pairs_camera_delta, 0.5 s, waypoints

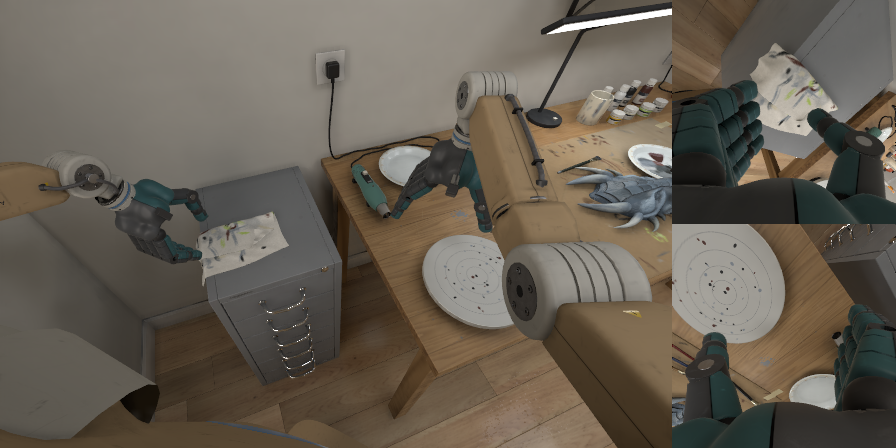R 239 -32 710, 0 66 75, -91 -31 27, 156, tips 0 -96 181, 43 93 184, 14 93 184, -14 93 184, -43 93 184. L -352 18 759, 29 38 88, 35 -90 27, 65, tips 0 47 180, 43 -44 184, 14 -44 184, -14 -44 184, -43 -44 184. Camera 678, 0 -66 -75

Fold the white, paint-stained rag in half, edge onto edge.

R: position x=+0 y=+0 z=+0 rotation rx=-0.1 ry=+0.0 rz=+0.0 | L: position x=+69 y=-20 z=+27 rotation rx=-14.2 ry=-22.9 rz=-14.9 grip=+1 thumb thumb_x=+0 thumb_y=+1 thumb_z=+0 index index_x=+0 index_y=+0 index_z=+0 middle middle_x=+0 middle_y=+0 middle_z=+0 ring ring_x=+0 ring_y=+0 ring_z=+0 little little_x=+0 little_y=+0 little_z=+0
